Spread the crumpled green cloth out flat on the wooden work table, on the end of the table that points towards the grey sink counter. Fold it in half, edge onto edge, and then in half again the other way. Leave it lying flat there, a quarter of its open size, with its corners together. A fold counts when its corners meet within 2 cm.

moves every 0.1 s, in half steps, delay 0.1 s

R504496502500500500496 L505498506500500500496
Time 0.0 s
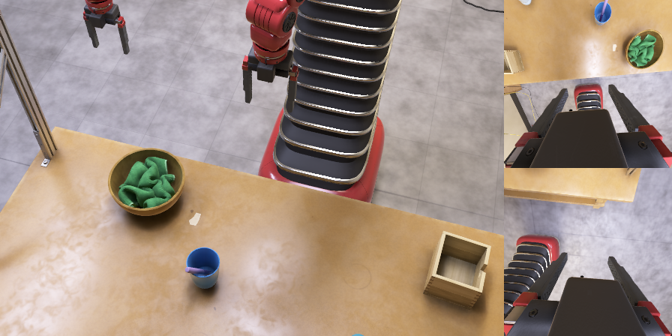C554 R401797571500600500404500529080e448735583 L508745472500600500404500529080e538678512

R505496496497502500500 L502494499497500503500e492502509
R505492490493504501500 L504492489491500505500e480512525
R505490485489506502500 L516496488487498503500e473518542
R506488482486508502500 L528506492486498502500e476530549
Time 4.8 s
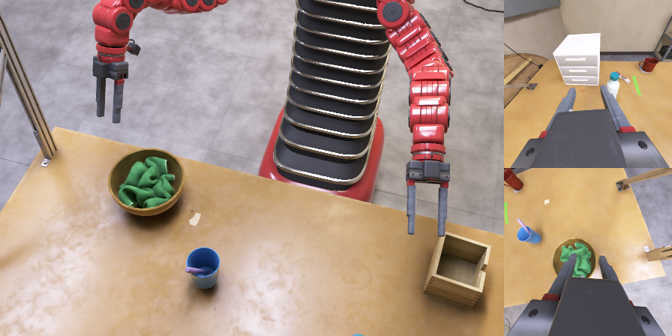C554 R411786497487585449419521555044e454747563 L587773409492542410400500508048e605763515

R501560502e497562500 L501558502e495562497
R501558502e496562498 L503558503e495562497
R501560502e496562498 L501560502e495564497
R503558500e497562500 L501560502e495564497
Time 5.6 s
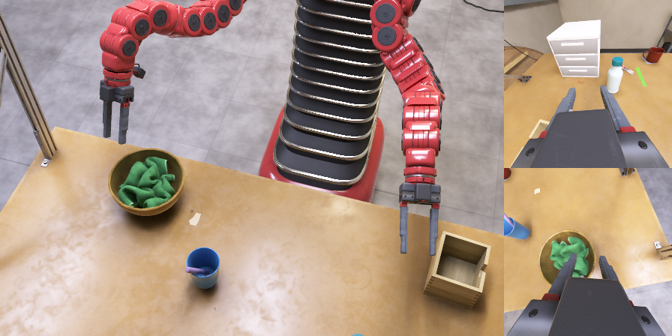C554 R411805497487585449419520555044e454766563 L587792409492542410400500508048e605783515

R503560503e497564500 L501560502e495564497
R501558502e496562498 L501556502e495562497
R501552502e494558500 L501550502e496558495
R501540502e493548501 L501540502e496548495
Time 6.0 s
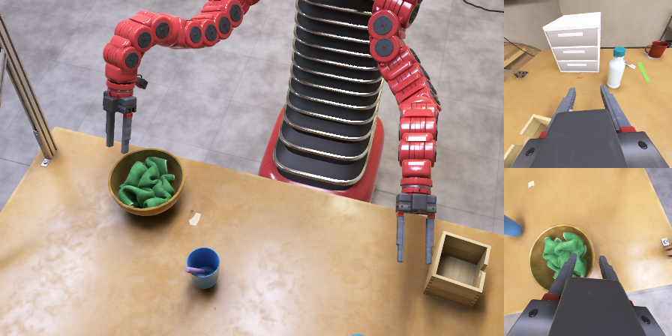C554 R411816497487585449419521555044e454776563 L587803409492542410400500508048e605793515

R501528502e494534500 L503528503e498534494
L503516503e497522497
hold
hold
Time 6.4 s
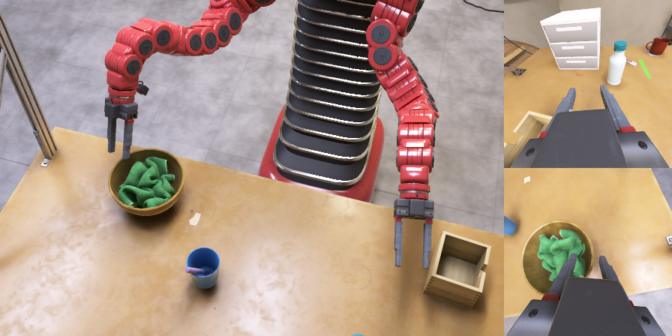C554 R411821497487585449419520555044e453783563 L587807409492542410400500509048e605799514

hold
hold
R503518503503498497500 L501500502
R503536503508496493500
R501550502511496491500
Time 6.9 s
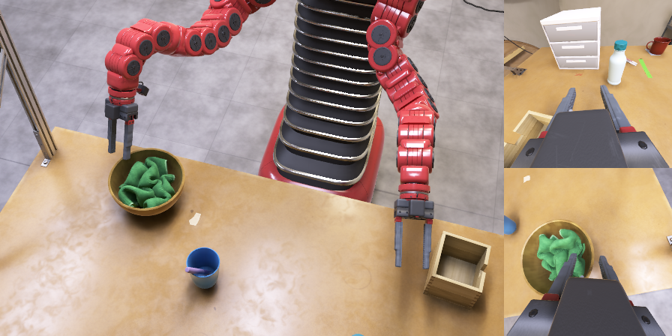C554 R412822497487585449419521555044e453783563 L587808409492542410400500508048e605800514

R501554502513496491500
R501554502513496491500
R504554502513496491500
R501536504
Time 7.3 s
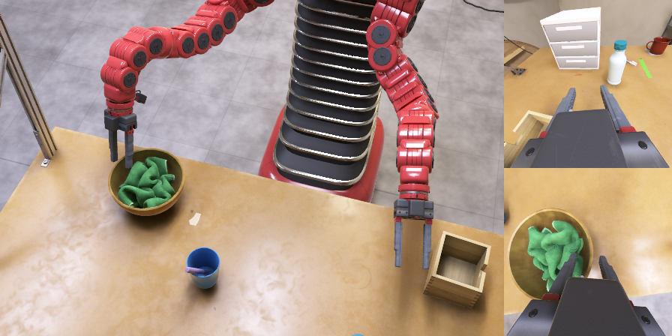C554 R412831497493589456419521554044e448784563 L587808409492542410400500508048e605800514

R503518503
hold
R503498500500500500460
R501498502500500500460
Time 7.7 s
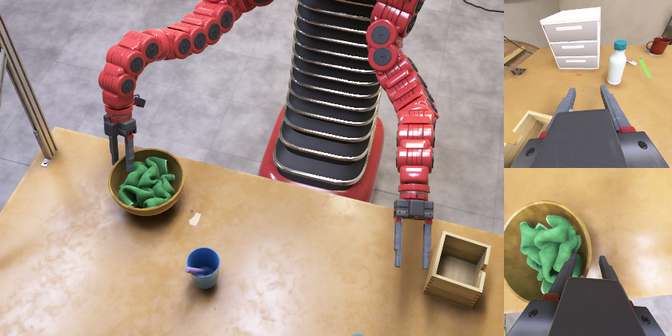C554 R412835497495591458419521554044e446783563 L587808409492542410400500509048e605800514

R501498502500500500460
R501498502500500500471
hold
hold
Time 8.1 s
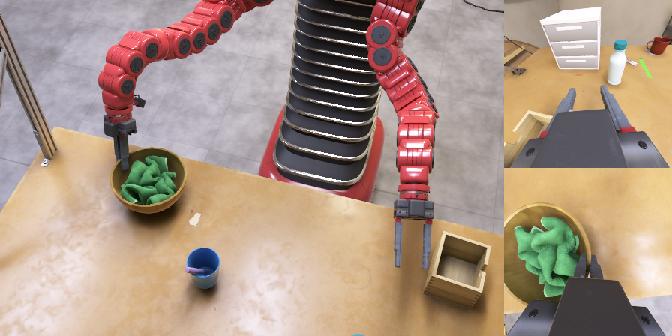C554 R412835497496591458419521554007e446783563 L587808409492542410400500508048e605800514

R501494502
R501478502
R501462502
R503460500
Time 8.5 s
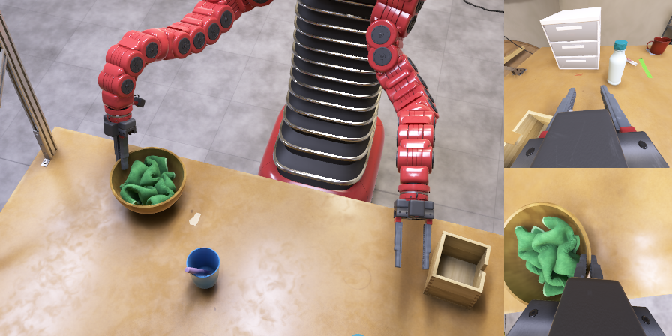C554 R411834497495591459419520554007e446783563 L587808409492542410400500508048e605800514

hold
R504484502
hold
R503492503
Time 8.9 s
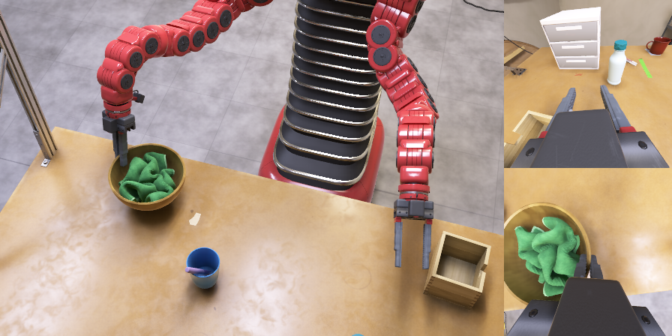C554 R412830497495591459419520554007e445780562 L587808409492542410400500508048e605800514

hold
R503494503497500497500
R510494499e498494504
R544490486497492497500e514492498
R586488471496484498500e538494491
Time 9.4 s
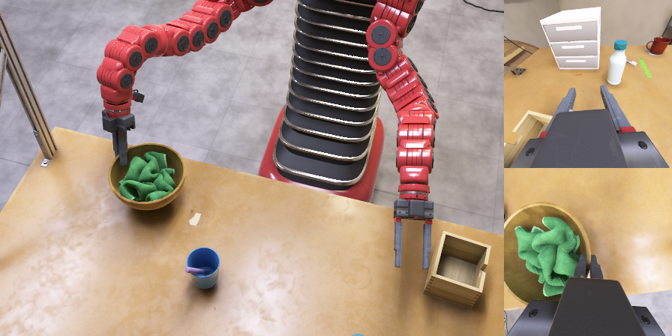C554 R412830497495591459419521554007e445780563 L587808409492542410400500508048e605800514

R621484459497474497500e558500479
R637484453497472497500e577514460
R638484452497472497500e589526441
R638486452499472498500e596528436
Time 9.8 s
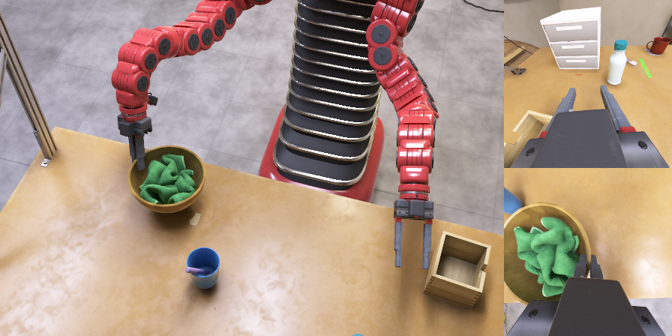C554 R427828491500590457413521545007e453780560 L587808409492542410400500508048e605800514

R641488452499472498500e594522438
R641490452502472499500e588514443
R640488451500472497500e583510447
R641492452500472497500e578508449
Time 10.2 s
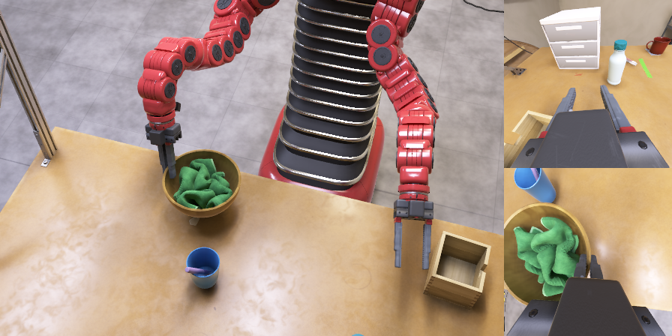C554 R448826483507590457408522531007e469783550 L586808409492542410400500509048e605800514

R638496449499474498500e571504457
R637498451499474498500e561496466
R638500449499474498500e550492470
R637498451497474497500e542488472
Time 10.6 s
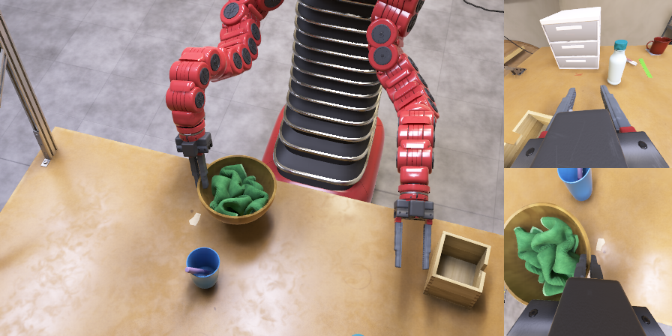C554 R470826474513590459404522517007e481784543 L587808409492542410400500509048e605800514

R637500451497474497500e535486470 L500498503
R637502453499474496500
R634500453499474496500 L500498503
R631500453499474496500
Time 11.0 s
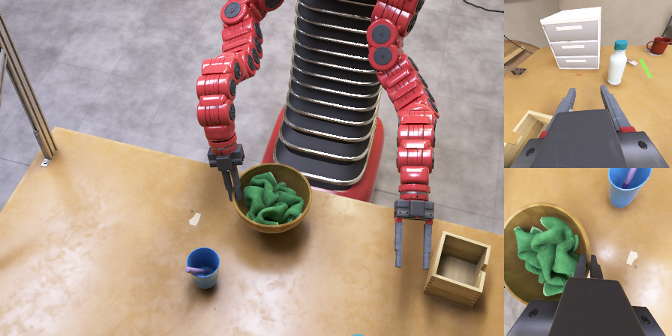C554 R491827466518591461402521504007e489781538 L587808409492542410400500508048e605800514

R624502457499474496500e523468456
R609506461497478497500e523468456
R586512474e522480468
R561516482e520494477
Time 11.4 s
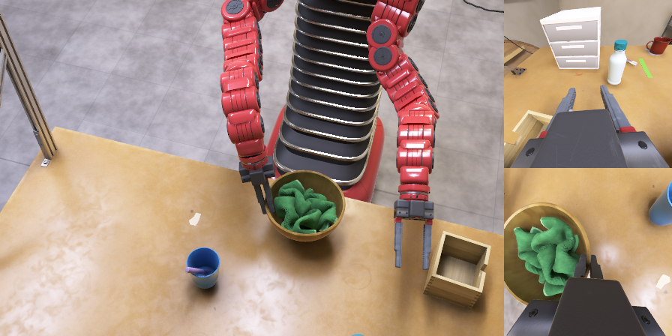C554 R511829458523591465403521490007e494777531 L587808409492542410400500509048e605800514

R540524492499496496500e515508484
R529526494500498497511e511510488 Le495504494
R517518498
R508510501
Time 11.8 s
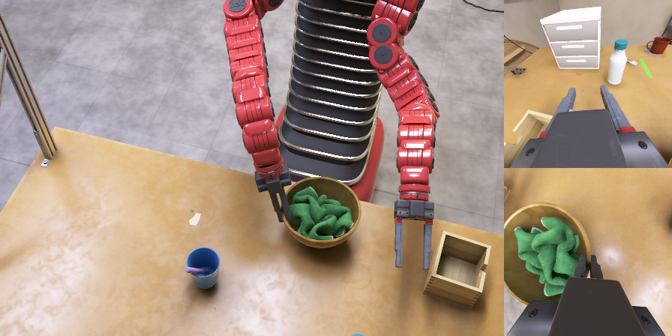C554 R520833455525590465403521486007e497776528 L587808409492542410400500508048e605799515

hold
R498498501500500500518
hold
R500498503
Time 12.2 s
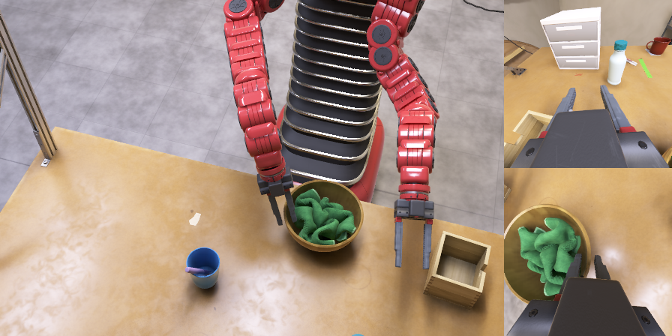C554 R521834454525590465403522486032e497777528 L587808409492542410400500508048e605800514

hold
R498494504500500500503
R496472511
R497446518
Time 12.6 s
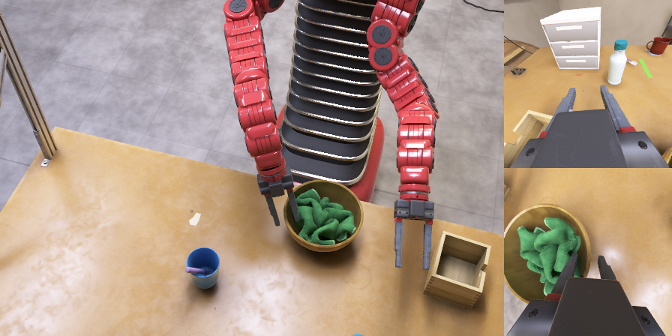C554 R521834454525590466403522486039e498777528 L587808409492542410400500508048e605800514

R511432522495500504500
R531434521494500508500e546494513
R561444513487500516500e595512513
R587460507487502522500e640526512
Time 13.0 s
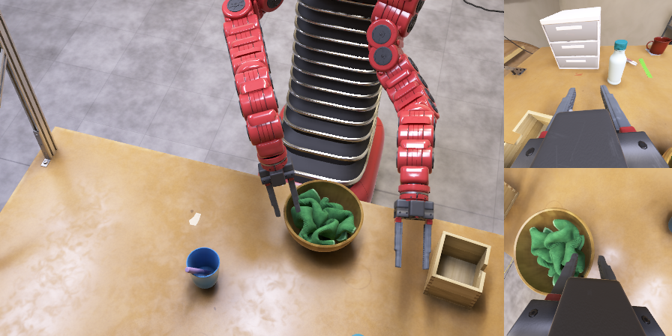C554 R522825457524590464403520486039e499774530 L587808409492542410400500509048e605800514

R609468501482502526500e666528515
R613476500484504527500e669524515
R586484502487502522500e628518514
hold
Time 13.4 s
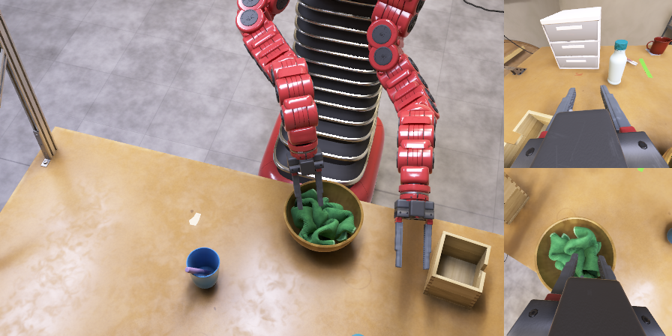C554 R537820457513589456401507485039e522778532 L587808409492542410400500508048e605800514

hold
hold
hold
hold
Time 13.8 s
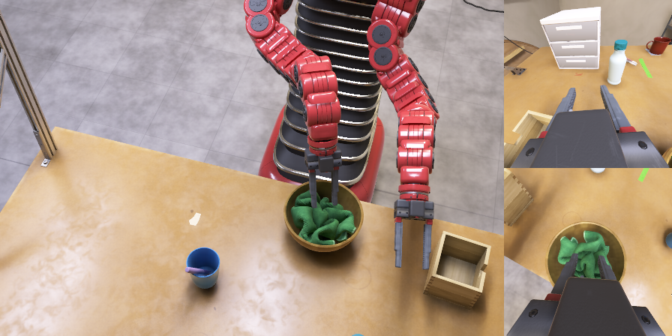C554 R543819457507588453401501486039e532779533 L587808409492542410400500509048e605800514

hold
hold
R500496503
hold
R501496504
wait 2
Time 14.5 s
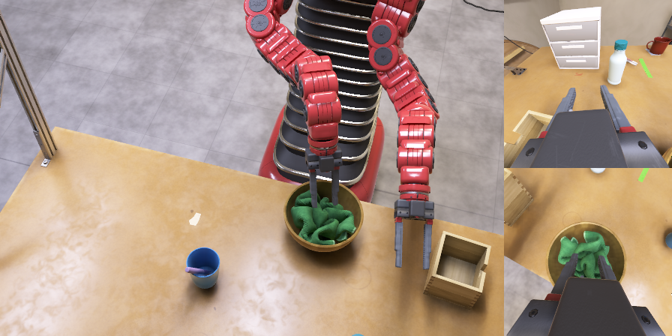C554 R543819457507588453401501486039e532779533 L587808409492542410400500508048e605800514

hold
R488526529514502501500e508516493
R478556554527504503500
R476578561531504505500
R481580545526502506500
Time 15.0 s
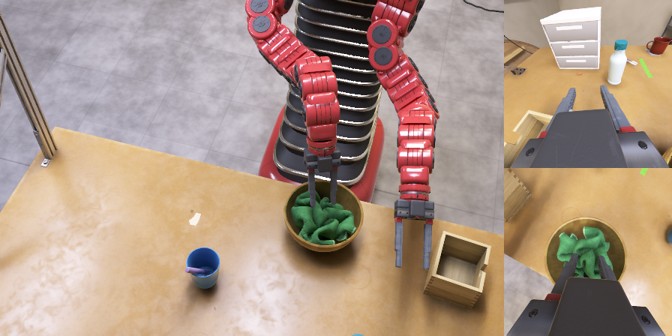C554 R542822460507591458401501487039e533781533 L587808409492542410400500508048e605800514

R487574522
R495566504510500502500
R499546498e483518493
hold
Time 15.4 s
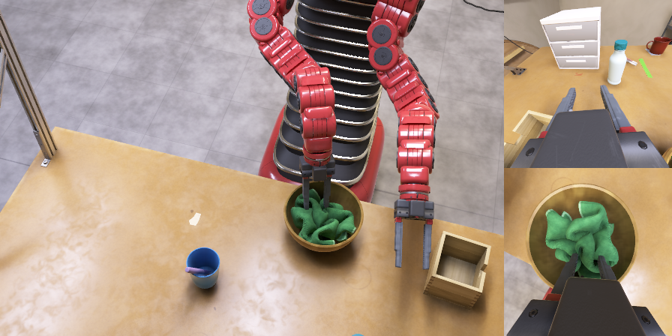C554 R539833465504595468401500488039e533786533 L587808409492542410400500509048e605800514

hold
R498500501499500498490
R501498502499500498490
R501498502500500500490
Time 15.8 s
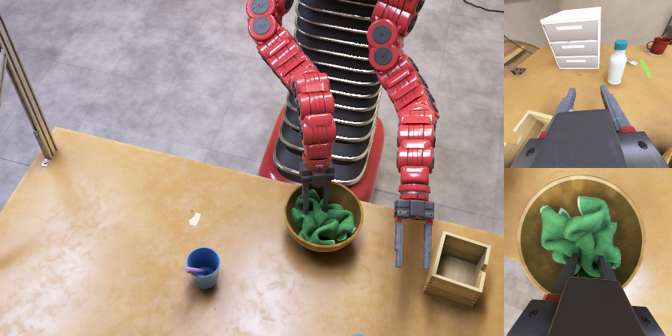C554 R539837464504595469401500488039e531787532 L587808409492542410400500508048e605800514

R500498503500500500490
R500498503
R500498503500500500490
R500498503500500500503
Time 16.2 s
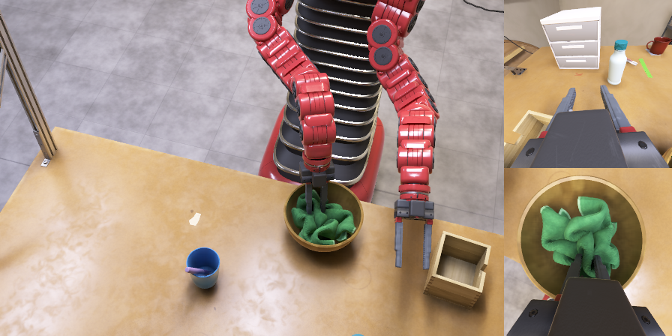C554 R539837464504595469401500488023e531787532 L587808409492542410400500508048e605800514

R500498503500500500496
hold
hold
hold
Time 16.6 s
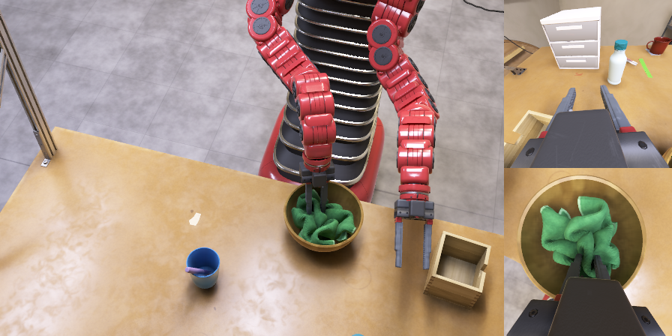C554 R539837464504595469401500488017e531787532 L587808409492542410400500508048e605800514

hold
hold
R500498503500500500494
R498498501500500500494
hold
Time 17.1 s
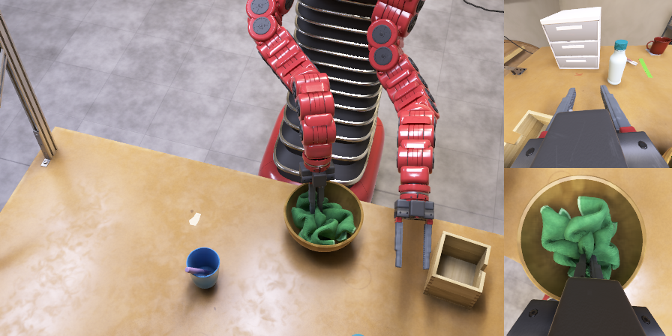C554 R539837464504595469401500488007e531787532 L587808409492542410400500508048e605800514

hold
hold
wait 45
R502476499492500499500 L481496514500504500500
R502438493479500497500e534502521 L449494533498514501500
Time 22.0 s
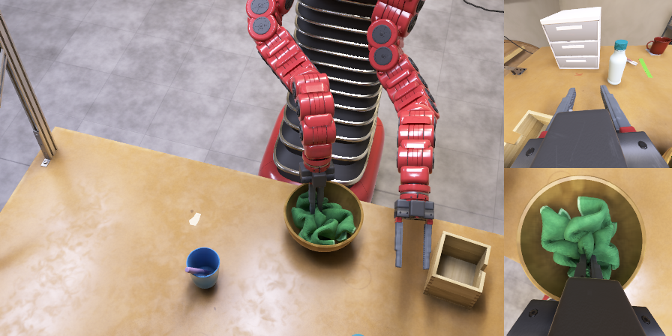C554 R539837464504595470401500488006e531786532 L587808409492542410400500508048e605800514

R504398486465500496500e554498532 L417494553498524501500
R501374483455500494500e561496534 L397494567497532503500
R497364481452502494500e554488532 L387492574497536503500
R490362482454502495500 L387496574497536503500
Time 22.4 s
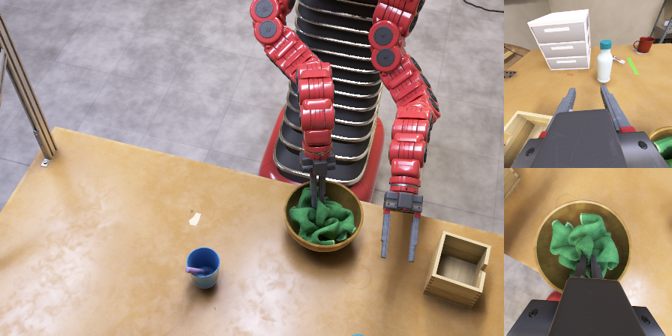C554 R540825462506590456401501487006e538786536 L577807415484541410402500518048e607802517

R479362481455508497500 L391494570497534503500
R463360482459516501500 L397492565496532501500
R446362483462524501500 L409492560497528503500
R434360485463530503500 L412494557497528503500
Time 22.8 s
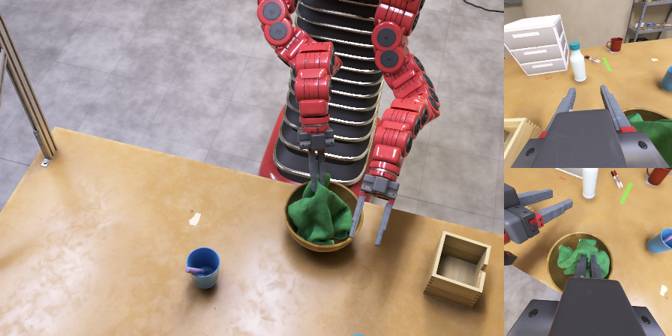C554 R537804459507576435400501490006e544782541 L560807426468539414406499535048e607805521

R429362485466532503500e506454500 L416494556498526501500
R424360486466534503500 L418496555498526501500
R421362488466534503500 L421494555498526501500
R421364491464532502500 L419494554498526501500
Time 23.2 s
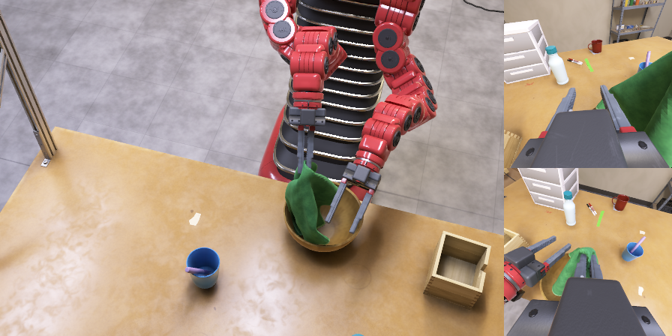C554 R527783456494563422400499507006e545775541 L547807435456538419412499548048e605807522

R415370494466528503500 L422494554496526501500
R407376496469520503500 L424494552497524503500
R398388498474512504500 L424496552498524501500
R393398502477504504500 L425494551498522501500
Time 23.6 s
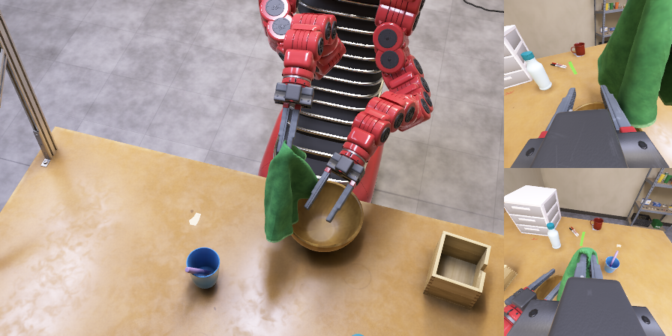C554 R514762455480548414403500522006e543769538 L535806443445536425419500559048e602809523

R388402504478502505500 L427494550497522500500
R386402506478500505500 L428494551498522501500
R385402507478500505500 L427494553498524501500e476504502
R385404507478500505500 L428496551498524501500e474504501
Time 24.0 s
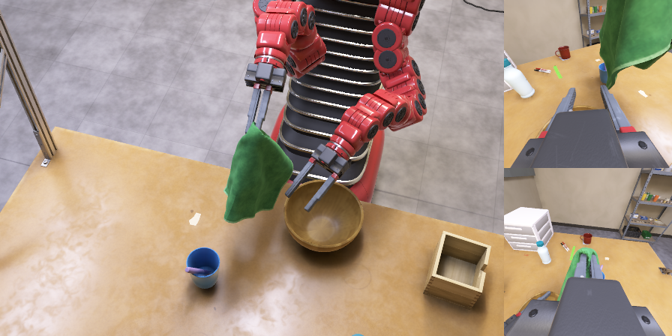C554 R499749455478538410403500524006e529764535 L525806450437536431426500567048e598810524

R400418507480500504500 L438496545498520501500e477504501
R434444506 L458496531e483504502
L480496517498506501500
hold
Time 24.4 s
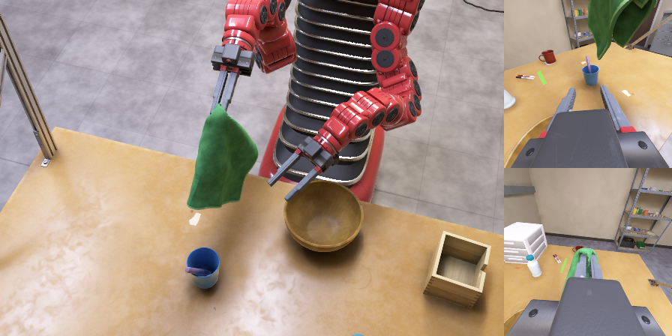C554 R480734456476527407403500525006e511759535 L513806458429535439435500576048e594811524

hold
hold
hold
hold
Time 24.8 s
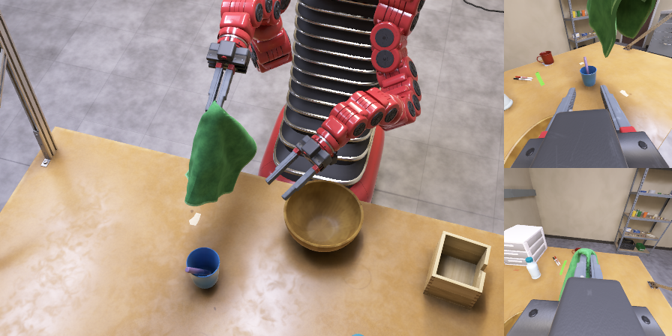C554 R479733456477526406403501524006e510759535 L512806459428534440436500577048e594811525

L501496502
L501494502
hold
hold
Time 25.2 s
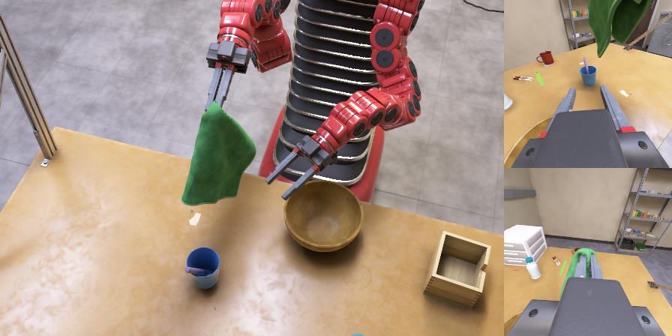C554 R479733456477526406403501524006e510759535 L512805459428534440436500577048e594811524

hold
hold
hold
hold
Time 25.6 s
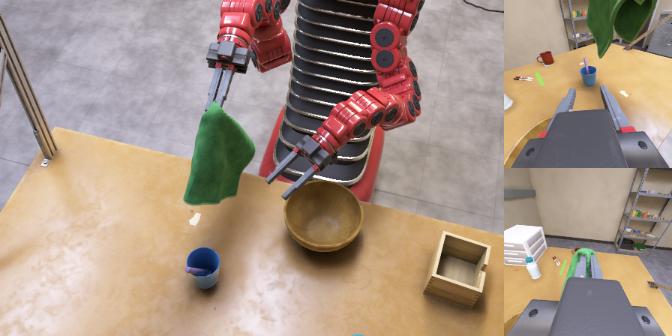C554 R479733456477526406403501524006e510759535 L512805459428534440436500577048e594811524

hold
hold
hold
hold
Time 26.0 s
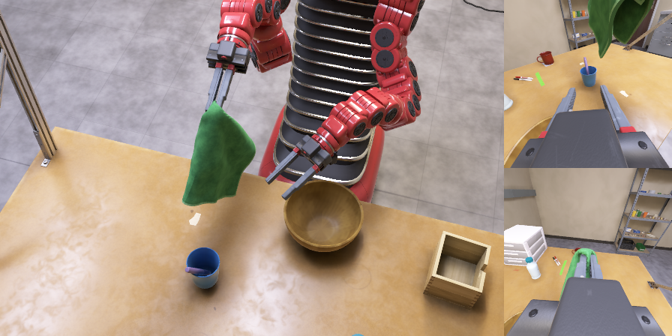C554 R479733456477526406403501524006e510759535 L512805459428534440436500577048e594811524

hold
hold
hold
hold
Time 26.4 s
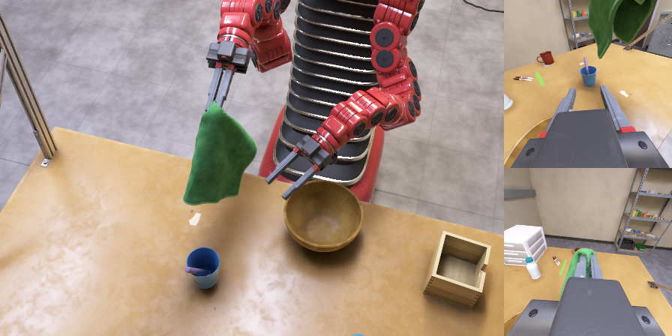C554 R479733456477526406403501524006e510759535 L512805459428534440436500577048e594811524

hold
hold
hold
hold
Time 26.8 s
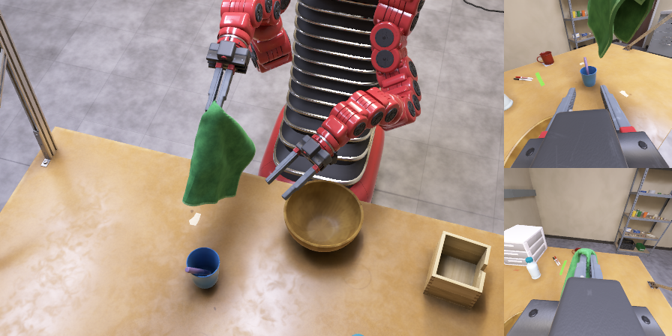C554 R479733456477526406403501524006e510759535 L512805459428534440436500577048e594811524

hold
hold
hold
hold
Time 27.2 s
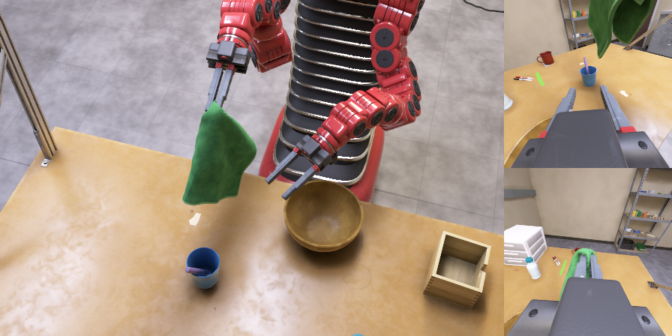C554 R479733456477526406403501524006e510759535 L512805459428534440436500577048e594811524

hold
hold
hold
hold
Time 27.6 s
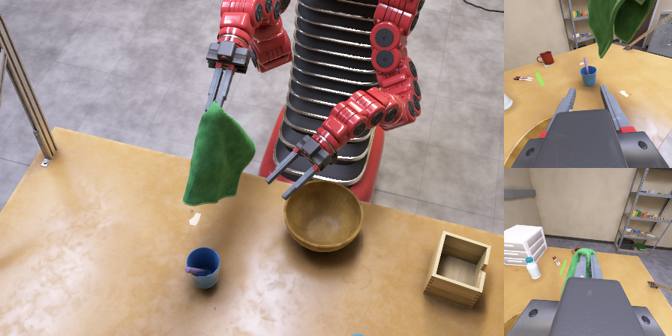C554 R479733456477526406403501524006e510759535 L512805459428534440436500577048e594811524

hold
hold
hold
hold
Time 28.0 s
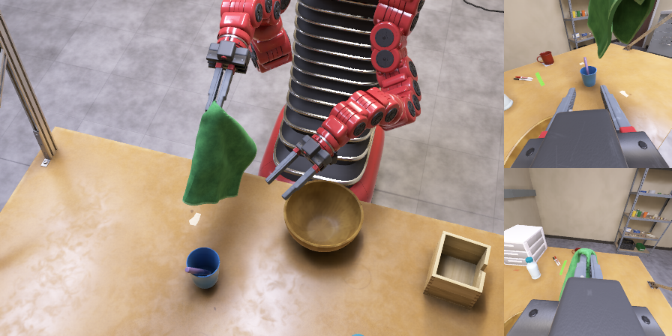C554 R479733456477526406403501524006e510759535 L512805459428534440436500577048e594811524

hold
hold
hold
hold
